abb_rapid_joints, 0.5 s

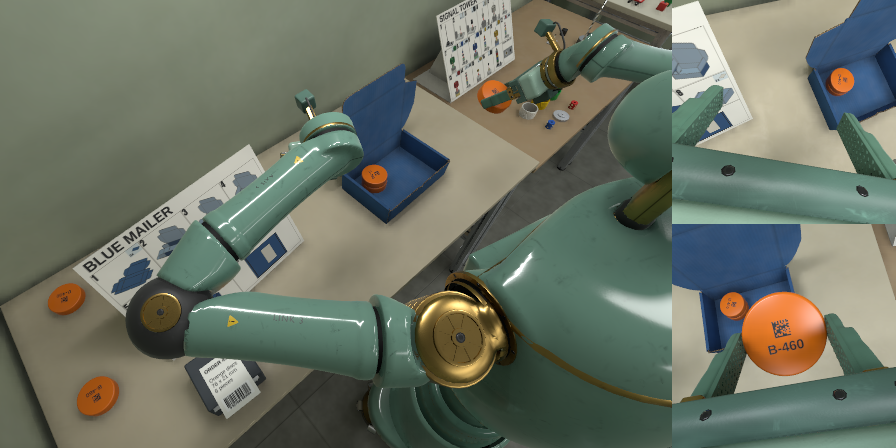R joints 92 64 -65 135 101 -99 85, 463 -223 341, 62 17 -77, 26 -97 0, 75. L joints 115 66 -91 135 99 -87 84, 464 221 342, 62 -17 -77, -26 -97 0, 110. Torso joints 338. Base. Camera 3 416 868, 49 -25 -83, -45 -90 1
T_ROB_R: MoveAbsJ [91.7,64.3,-65.1,135.2,100.6,-99.4,85.1], vmax, fine, tool0;
T_ROB_R: g_MoveTo 75.0;
T_ROB_L: MoveAbsJ [114.7,65.7,-90.6,134.8,98.7,-87.1,83.6], vmax, fine, tool0;
T_ROB_L: g_MoveTo 110.0;
Set_torso [338.3];
Set_base [0.0,0.0,0.0];

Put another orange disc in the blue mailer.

T_ROB_R: MoveAbsJ [91.7,64.4,-65.0,135.1,100.6,-99.3,84.9], vmax, fine, tool0;
T_ROB_R: g_MoveTo 61.0;
T_ROB_L: MoveAbsJ [114.7,65.6,-90.7,134.7,98.6,-87.1,83.7], vmax, fine, tool0;
Set_base [-13.1,106.6,-7.1];
